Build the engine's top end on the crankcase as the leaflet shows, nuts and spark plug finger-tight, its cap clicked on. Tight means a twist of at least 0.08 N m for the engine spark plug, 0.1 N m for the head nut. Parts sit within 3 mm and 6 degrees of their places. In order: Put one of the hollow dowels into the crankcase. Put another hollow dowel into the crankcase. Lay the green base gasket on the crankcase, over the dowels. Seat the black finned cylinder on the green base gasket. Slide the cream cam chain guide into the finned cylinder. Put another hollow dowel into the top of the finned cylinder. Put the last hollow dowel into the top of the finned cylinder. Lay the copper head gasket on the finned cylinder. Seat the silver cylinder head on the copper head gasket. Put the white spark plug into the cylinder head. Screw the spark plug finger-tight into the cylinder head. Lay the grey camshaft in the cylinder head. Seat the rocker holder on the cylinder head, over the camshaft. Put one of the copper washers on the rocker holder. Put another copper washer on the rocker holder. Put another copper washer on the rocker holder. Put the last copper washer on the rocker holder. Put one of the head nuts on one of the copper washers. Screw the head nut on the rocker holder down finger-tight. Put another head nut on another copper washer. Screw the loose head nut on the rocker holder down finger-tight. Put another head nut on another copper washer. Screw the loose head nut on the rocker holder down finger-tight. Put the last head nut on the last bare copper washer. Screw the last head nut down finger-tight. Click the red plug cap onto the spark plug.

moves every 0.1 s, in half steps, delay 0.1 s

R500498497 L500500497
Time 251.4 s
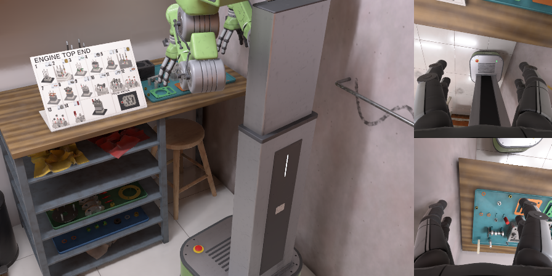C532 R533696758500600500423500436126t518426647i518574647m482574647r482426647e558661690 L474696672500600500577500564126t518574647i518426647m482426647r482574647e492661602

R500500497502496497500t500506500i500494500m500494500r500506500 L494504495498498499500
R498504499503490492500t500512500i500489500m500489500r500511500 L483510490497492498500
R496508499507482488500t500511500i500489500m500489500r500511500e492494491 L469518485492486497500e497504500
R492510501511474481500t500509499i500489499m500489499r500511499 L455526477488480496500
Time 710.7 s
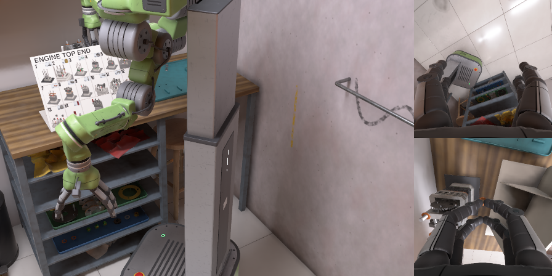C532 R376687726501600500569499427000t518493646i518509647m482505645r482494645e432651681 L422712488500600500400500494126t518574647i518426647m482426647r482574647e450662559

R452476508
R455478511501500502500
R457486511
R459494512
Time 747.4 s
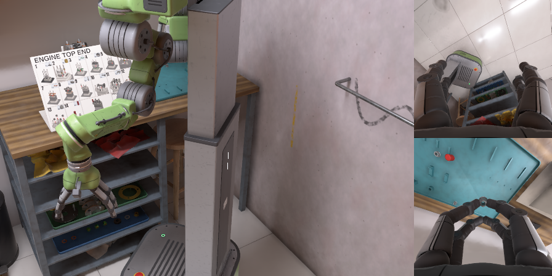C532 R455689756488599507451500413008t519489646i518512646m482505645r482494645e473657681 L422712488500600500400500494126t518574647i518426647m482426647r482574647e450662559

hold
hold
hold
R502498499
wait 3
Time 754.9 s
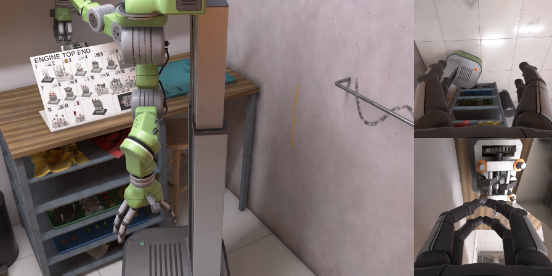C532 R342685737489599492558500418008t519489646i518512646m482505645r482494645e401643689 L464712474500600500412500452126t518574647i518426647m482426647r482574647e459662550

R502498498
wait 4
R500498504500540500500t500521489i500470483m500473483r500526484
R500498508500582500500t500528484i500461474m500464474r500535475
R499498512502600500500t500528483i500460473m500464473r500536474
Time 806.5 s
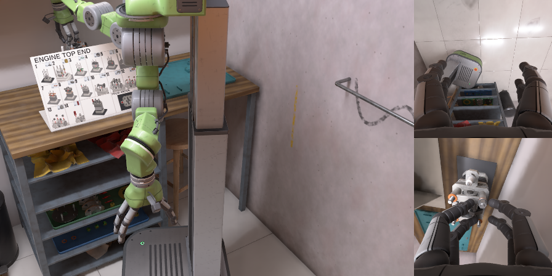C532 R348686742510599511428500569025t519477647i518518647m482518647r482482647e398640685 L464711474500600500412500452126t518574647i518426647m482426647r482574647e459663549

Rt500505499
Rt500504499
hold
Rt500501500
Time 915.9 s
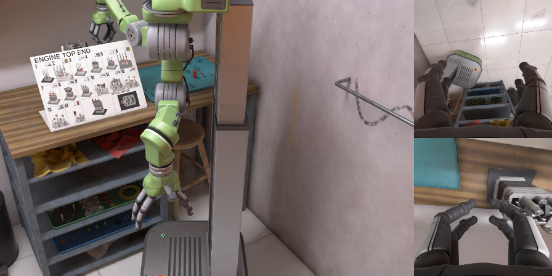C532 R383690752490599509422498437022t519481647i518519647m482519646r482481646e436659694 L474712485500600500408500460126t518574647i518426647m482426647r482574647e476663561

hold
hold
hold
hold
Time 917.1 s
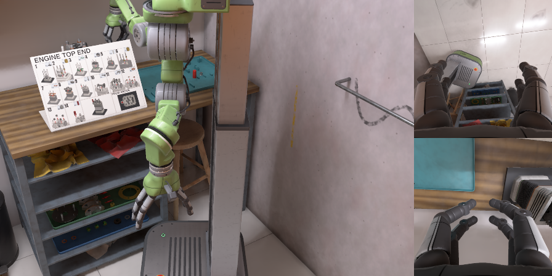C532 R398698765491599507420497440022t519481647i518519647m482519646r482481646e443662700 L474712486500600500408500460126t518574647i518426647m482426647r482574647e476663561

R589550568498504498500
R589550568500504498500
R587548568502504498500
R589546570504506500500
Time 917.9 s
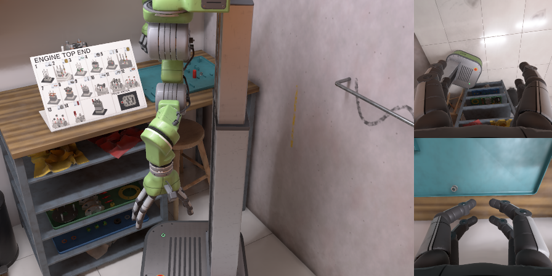C532 R435718795493599507416498446022t519481647i518519647m482519646r482481646e458662715 L475712486500600500408500460126t518574647i518426647m482426647r482574647e476663561

R555536529508504500500
R534536517
R514536506
R504532500
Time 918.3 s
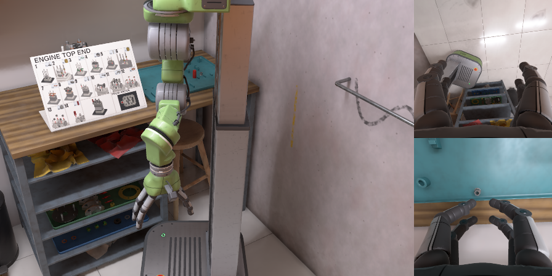C532 R447726802493599511414499448022t519481647i518519647m482519646r482481646e463661719 L475712486500600500408500460126t518574647i518426647m482426647r482574647e476663561

R500524498
R500514498
R500506498
hold
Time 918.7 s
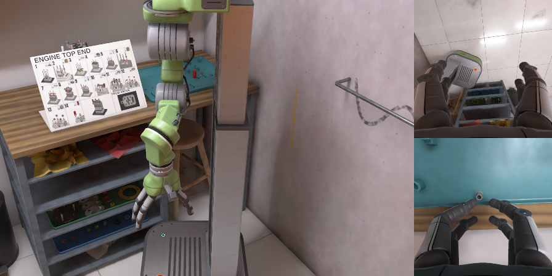C532 R448732802493599511414500448022t519481647i518519647m482519646r482481646e463661719 L475712486500600500408500460126t518574647i518426647m482426647r482574647e476663561

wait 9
R500498498
hold
hold
R500498498500496500500
R502500498502492500500
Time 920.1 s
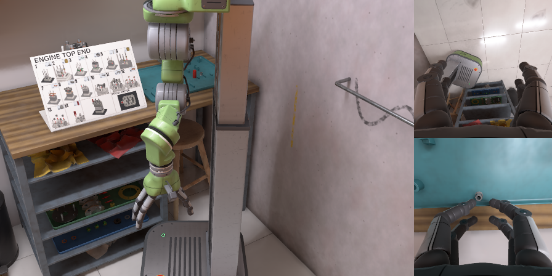C532 R447732802493599512414500448022t519481647i518519647m482519646r482481646e463662719 L475712486500600500408500460126t518574647i518426647m482426647r482574647e476663561

R504504498502488500500
R506506498500484500500
R506504500500482500500
R504504500500482502500
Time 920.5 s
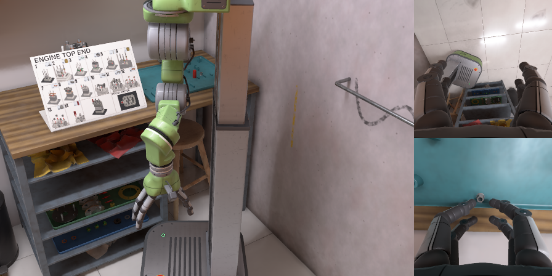C532 R448734802492599511420500440022t519481647i518519647m482519646r482481646e463662719 L475712486500600500408500460126t518574647i518426647m482426647r482574647e476663561

R502512498
R502518498500496500500
R502516498
R500508498
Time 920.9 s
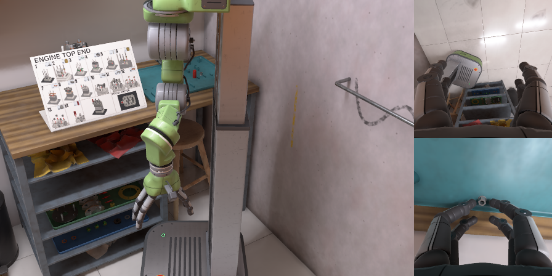C532 R449737802490599510424500435022t519481647i518519647m482519646r482481646e464661720 L475712486500600500408500460126t518574647i518426647m482426647r482574647e476663561

R500504498
hold
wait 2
Rt500505500i500495500m500495500r500504500
hold
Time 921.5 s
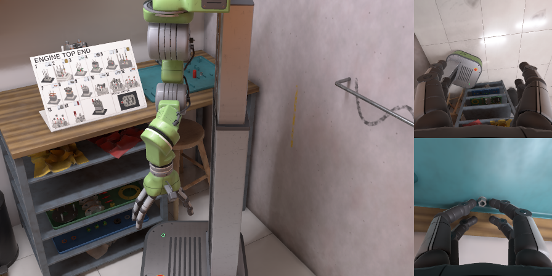C532 R449737802491599510424500435022t519481647i518519646m482519646r482481646e464660721 L475712486500600500408500460126t518574647i518426647m482426647r482574647e476663561

Rt500505500r500504500
Rt500505500i500495500m500495500r500504500
Rt500505500i500495500m500495500r500504500
Rt500505500i500495500m500495500r500504500
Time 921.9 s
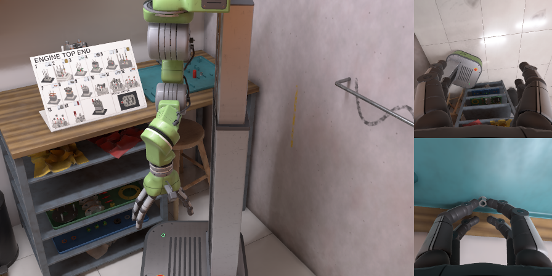C532 R449737803491599511424500435012t519486647i518514647m482514646r482485646e464660721 L475712486500600500408500460126t518574647i518426647m482426647r482574647e476663561

Rt500500499i500500499m500495500r500505500
Rt500499499i500500499m500495500r500505500
Rm500495500r500505500
Rm500496500r500505500
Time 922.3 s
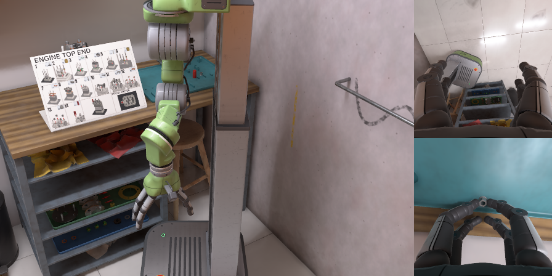C532 R449737803491599510424500435011t519487647i518514647m482508647r482490646e464660721 L475712486500600500408500460126t518574647i518426647m482426647r482574647e476663561

Ri500499500m500499499r500501499
R502496498t500506498i500492497m500492496r500508496
R502488498t500511496i500484494m500484492r500515492
R498476498t500514494i500481491m500481490r500518490
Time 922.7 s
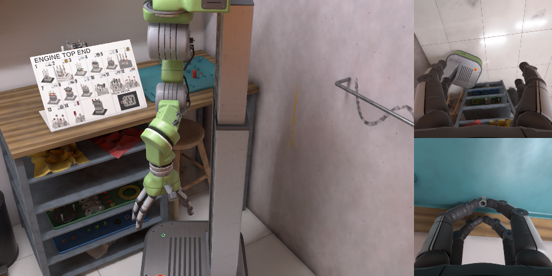C532 R449737802491599510424500435011t519487646i518514646m482506646r482493646e464660721 L475712486500600500408500460126t518574647i518426647m482426647r482574647e476663561

R494462496500498500500
R478454490500492502500i500482492r500518491
R456452485500484504500
R432452477500476506500
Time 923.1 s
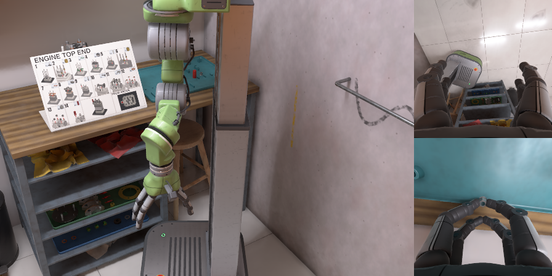C532 R447731802490599511426500433008t519488646i518512646m482505646r482494645e463661719 L475712486500600500408500460126t518574647i518426647m482426647r482574647e476663561

R413452470498470510500
R403454460496466512500
R399452454498462512500e468502487
R401450450498460512500e468502487
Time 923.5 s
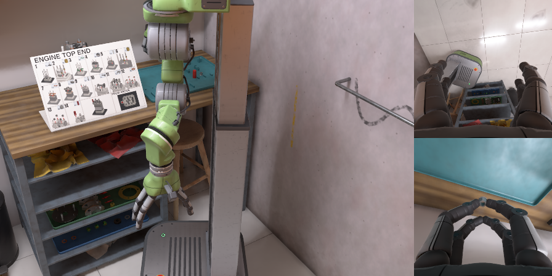C532 R429721796482598507441495419008t519488646i518512646m482505646r482494645e458662716 L475712486500600500408500460126t518574647i518426647m482426647r482574647e476663561

R403450446496460514500e468498487
R407446444498460514500
R411446440498460514500
R411440442498460516500
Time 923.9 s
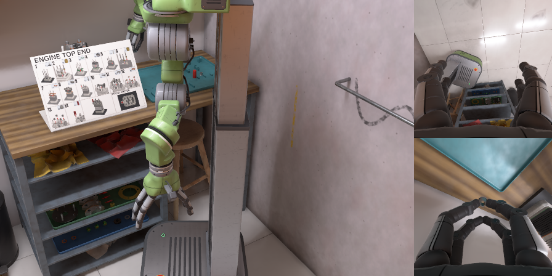C532 R408711785473596500467491406008t519488646i518512646m482505646r482494645e451662713 L475712486500600500408500460126t518574647i518426647m482426647r482574647e476663561

R413436442498462516500
R415434444500464516500
R417432444500466516500
R417430444502466516500
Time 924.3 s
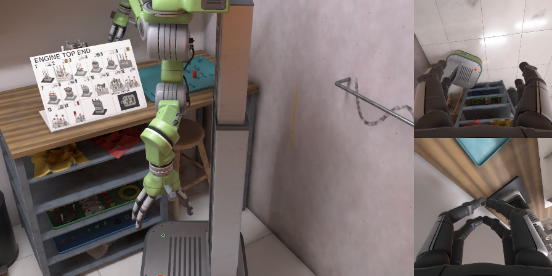C532 R389698773464593492495490401008t519488646i518512646m482505646r482494645e445659710 L475712486500600500408500460126t518574647i518426647m482426647r482574647e476663561

R417432442504466516500
R417434440504466516500
R417438438504468516500
R417448434504470514500
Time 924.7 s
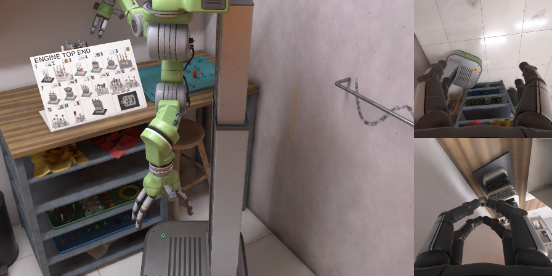C532 R371684760457589485520493402008t519488646i518512646m482505646r482494645e437654708 L474712486500600500408500460126t518574647i518426647m482426647r482574647e476663561

R417466430504470514500
R431488441508476500500
R459510467515488474500
R484516486521498460500
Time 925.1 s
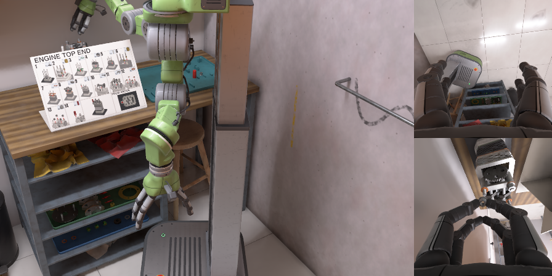C532 R355677748453586479539499408008t519488646i518512646m482505646r482494645e428650705 L474712486500600500408500460126t518574647i518426647m482426647r482574647e476663561

R494512494521500460500
R498506496517500468500
R498504496512500476500
R500502496506502486500
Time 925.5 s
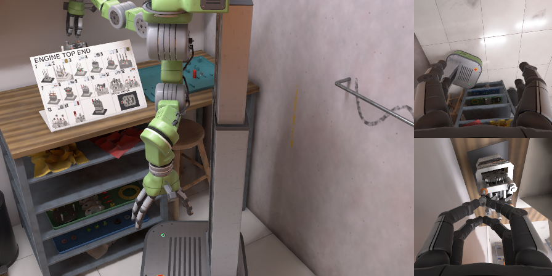C532 R351680746481598491542500409008t519488646i518512646m482505646r482494645e418643702 L474712486500600500408500460126t518574647i518426647m482426647r482574647e476663561

R502498498
R504496500502500500500
hold
R502498498
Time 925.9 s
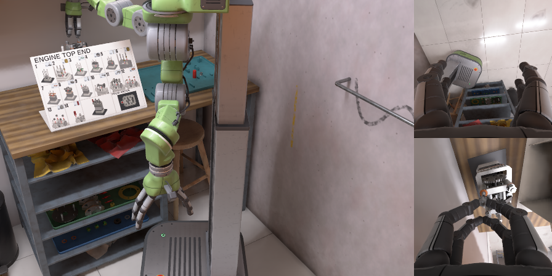C532 R351681746487599494542500409008t519488646i518512646m482505646r482494645e416641701 L474712486500600500408500460126t518574647i518426647m482426647r482574647e476663561

hold
hold
hold
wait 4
R508500496
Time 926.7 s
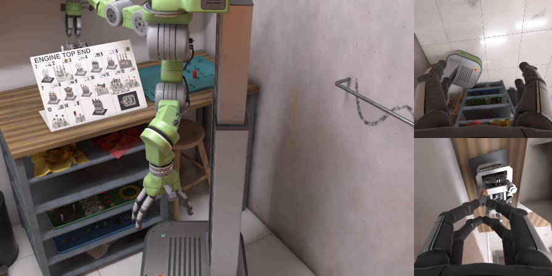C532 R351681746487599494542500409008t519488646i518512646m482505646r482494645e416641701 L474712486500600500408500460126t518574647i518426647m482426647r482574647e476663561

R512502496500498500500
R510504498
R506508498
R504510498
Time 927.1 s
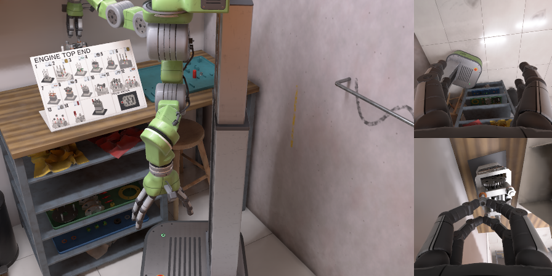C532 R353682746487599494543500409008t519488646i518512646m482505646r482494645e417642701 L475712486500600500408500460126t518574647i518426647m482426647r482574647e476663561

R502510498
R502508498
R502506498
R502504498
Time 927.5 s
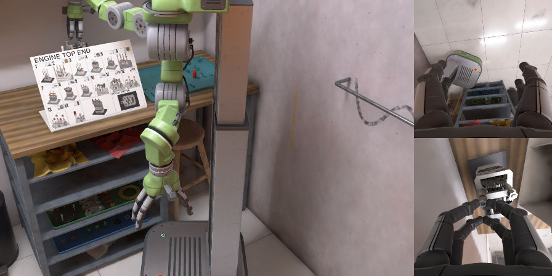C532 R353685746487599494543500410008t519488646i518512646m482505646r482494645e417644701 L474712486500600500408500460126t518574647i518426647m482426647r482574647e476663561

hold
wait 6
R504498498
R506498498
hold
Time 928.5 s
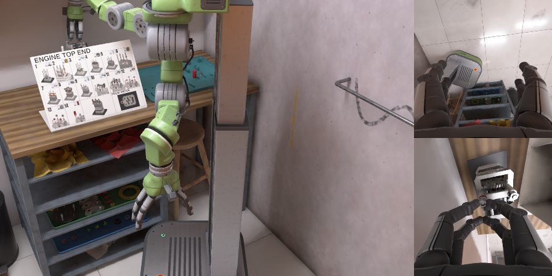C532 R353685746487599494543500410008t519488646i518512646m482505646r482494645e417644701 L474712486500600500408500460126t518574647i518426647m482426647r482574647e476663561

hold
R504498504500546500500t500521489i500473485m500472482r500527483e504510496
R504498512500594500500t500528483i500464477m500464473r500536474
R506498514500614502500i500463476m500463472r500537473
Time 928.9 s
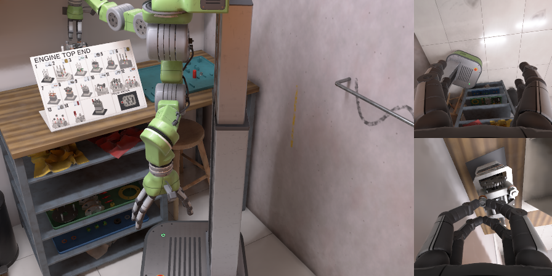C532 R352685746486599497522500402007t518489646i518511645m482504645r482494645e417645700 L474712486500600500408500460126t518574647i518426647m482426647r482574647e476663561

R508496514500614502500t500528483
R512496512500616502500e504504488
R516496510502616502500e498504488
R516496508502616502500e494500488
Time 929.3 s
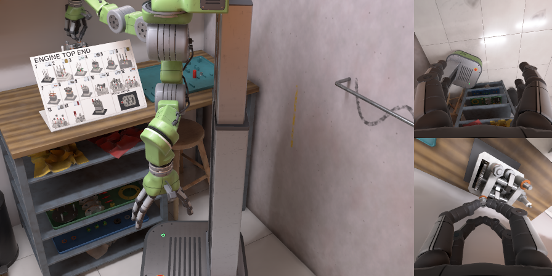C532 R353685750487599509443500418006t518490645i518512645m482504645r482495645e418647698 L474712486500600500408500460126t518574647i518426647m482426647r482574647e476663561

R518496506502616500500
R520496502502616500500
R520496500502614500500
R520496496502614500500
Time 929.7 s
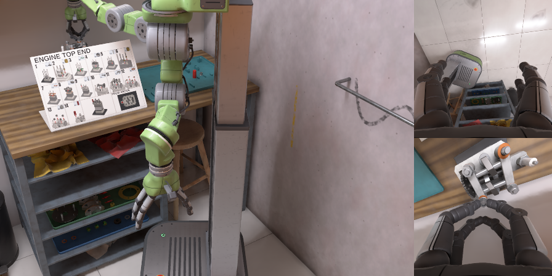C532 R356685752498599517401500488006t518490645i518512646m482504645r482495645e417645696 L474712486500600500408500460126t518574647i518426647m482426647r482574647e476663561

R520496494500616500500
R518496492500616500500
R516496488500614500500e482452510
R514496486500614500500t500526484i500461474e482462514
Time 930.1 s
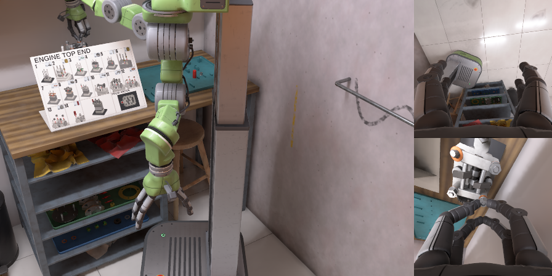C532 R360685751511599513424500565006t518490645i518512646m482504645r482495645e415636696 L474712486500600500408500460126t518574647i518426647m482426647r482574647e476663561

R512496486500614500500e482472516
R510496484500614500500e486478518
R506496484500608500500e492480518
R504496490500570500500e496484512
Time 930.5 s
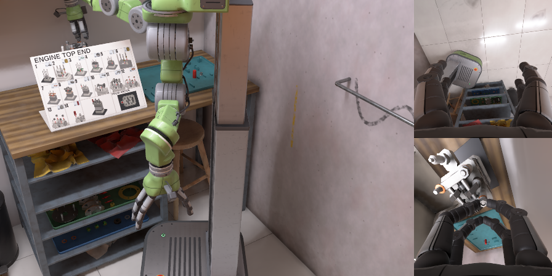C532 R361685747517599501497500600006t518490645i518512646m482504645r482495645e412629699 L474712486500600500408500460126t518574647i518426647m482426647r482574647e476663561

R506496496
hold
hold
R504496498
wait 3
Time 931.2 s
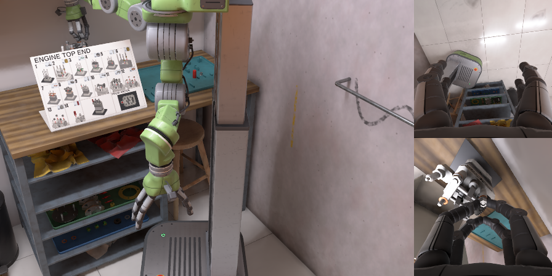C532 R361685746517599497517500599006t518490645i518512646m482504645r482495645e411628700 L474712486500600500408500460126t518574647i518426647m482426647r482574647e476662561

Rt500517491i499475487m500476485r500524486
Rt500503499i500495499m500495498r500505498
Rt500499500i500501500m500501500r500499500
R504498498t500499500i500501500m500501500r500499500
Rt500499499i500502499m500501499r500499499
Rt500498499i500502499m500502499r500498499
Rt500495500i500505500m500507500r500492500
Rt500494501m500509501r500492501
Rt500497501i500502501m500509501r500493501
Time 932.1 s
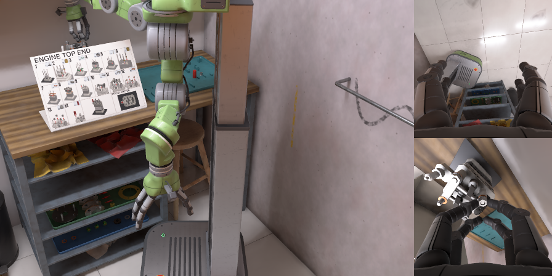C532 R361685747517598497517500599015t518485645i518516646m482508645r482490645e411628701 L474712486500600500408500460126t518574647i518426647m482426647r482574647e476662561

Rt500500501i500500501r500496501
R502496500500484500500
R504496506500444500500
R504498510500410500500
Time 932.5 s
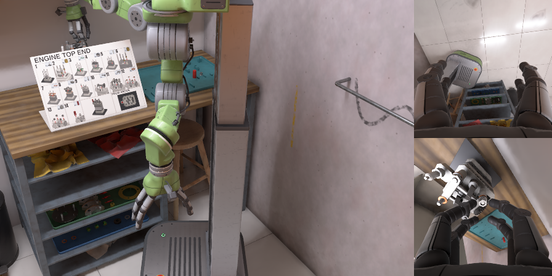C532 R361685747517599498513500599020t518482647i518518647m482517646r482484646e411628700 L474712486500600500408500460126t518574647i518426647m482426647r482574647e476662561

R500498510500396500500r500499500
R498496510502394500500
R494498508500392500500
R492498508500392500500
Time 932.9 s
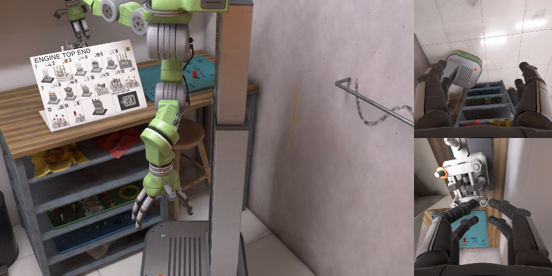C532 R361685750514599510445500584019t518483647i518518647m482517646r482483646e413637698 L474712486500600500408500460126t518574647i518426647m482426647r482574647e476662561

R492498506500394500500
R492500502502394500500
R490498500502392500500
R488498498500392500500
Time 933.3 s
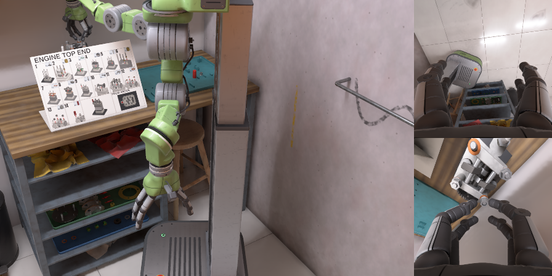C532 R358685751503598517402499520019t518483647i518518647m482517646r482482646e415646696 L474712486500600500408500460126t518574647i518426647m482426647r482574647e476662561

R488498494500392498500
R490498492500394500500
R492498490500394500500
R494498490500392500500
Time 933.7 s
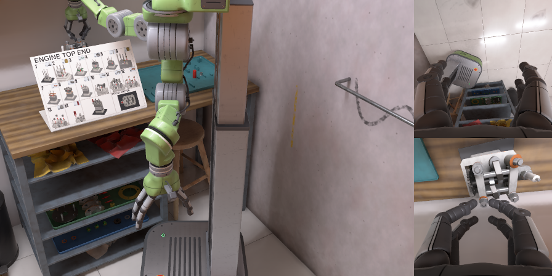C532 R355685751490598514417500445019t518483647i518518647m482517646r482482646e417651697 L474712486500600500408500460126t518574647i518426647m482426647r482574647e476662561

R496498486500392500500
R498498486500394500500
R500496486502394500500
R502496484500394502500
